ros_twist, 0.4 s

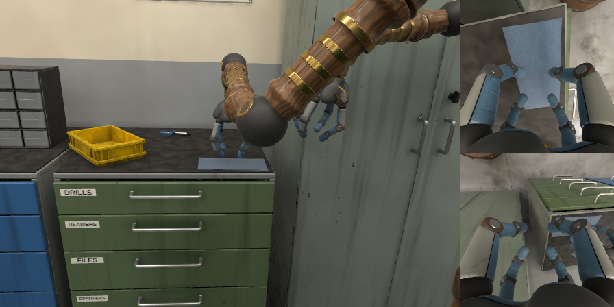R 432 328 1107, 24 20 -95, 67 68 31, 64, tips 0 -42 178, 42 0 179, 0 42 179, -42 0 179. L 549 563 1003, 1 -1 -100, -81 -58 -1, 72, tips 0 46 179, 46 0 179, 0 -46 179, -46 0 179. Camera -518 647 1344, 95 -7 -31, -6 -100 3

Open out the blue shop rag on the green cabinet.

right_twist: {linear: {x: 0.000, y: 0.000, z: 0.000}, angular: {x: 0.00, y: 0.00, z: 0.00}}
right_gripper: {position: 0.065}
right_thumb: {thumb_x: 0.000, thumb_y: 0.000, thumb_z: 0.000}
right_index: {index_x: 0.000, index_y: 0.000, index_z: 0.000}
right_middle: {middle_x: 0.000, middle_y: 0.000, middle_z: 0.000}
right_ring: {ring_x: 0.000, ring_y: 0.000, ring_z: 0.000}
left_twist: {linear: {x: -0.010, y: 0.033, z: 0.005}, angular: {x: -0.03, y: -0.04, z: -0.68}}
left_gripper: {position: 0.057}
left_thumb: {thumb_x: 0.000, thumb_y: -0.011, thumb_z: 0.000}
left_index: {index_x: 0.000, index_y: 0.000, index_z: 0.000}
left_middle: {middle_x: 0.000, middle_y: 0.001, middle_z: 0.000}
left_ring: {ring_x: 0.000, ring_y: 0.000, ring_z: 0.000}
